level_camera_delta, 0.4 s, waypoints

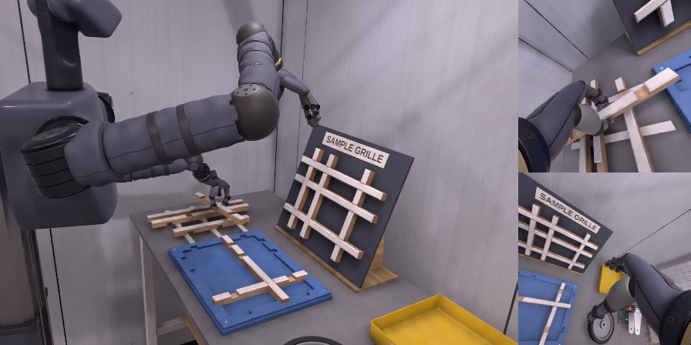R 83 220 1036, 0 100 0, 97 0 26, 96, tips 15 -12 123, 21 106 124, 4 106 125, -13 107 122, -28 104 102. L -127 645 1467, 0 100 1, -76 1 -65, 17, tips 15 -30 124, 23 -62 125, 6 -63 125, -10 -43 56, -22 -42 51. Camera 712, 1 33 95, 100 -3 0

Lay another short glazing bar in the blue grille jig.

R500500500 L520499451500551499485t502484495i499509497m500508497r500500500l500500500
